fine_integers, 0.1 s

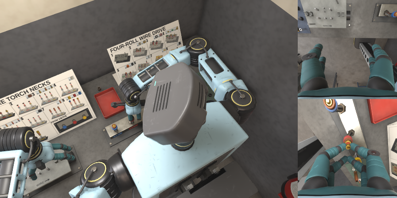R 345 18 158, 0 -1 -100, 92 -40 1, 4, tips 18 -8 131, 19 12 130, -19 5 130, -19 -5 130. L 245 374 333, 0 0 -100, 0 -100 0, 112, tips 19 66 131, 19 -66 131, -19 -66 131, -19 66 131. Base. Camera -88 165 1079, 45 -23 -86, -49 -87 -2
34531,1779,15826,26239,17129,-26,393,1824,-808,13054,1857,1205,13044,-1857,547,12993,-1857,-480,13004,24454,37389,33306,31402,3,-33,11170,1857,6609,13105,1857,-6613,13101,-1857,-6613,13102,-1857,6611,13102,0,0,0

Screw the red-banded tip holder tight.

33986,2388,15984,28912,12212,-14,0,1869,793,12250,1857,-1183,11747,-1857,-1610,11701,-1857,1767,11616,24427,37442,33274,31406,0,-18,11170,1857,6609,13105,1857,-6613,13101,-1857,-6613,13102,-1857,6611,13102,-7,2,1
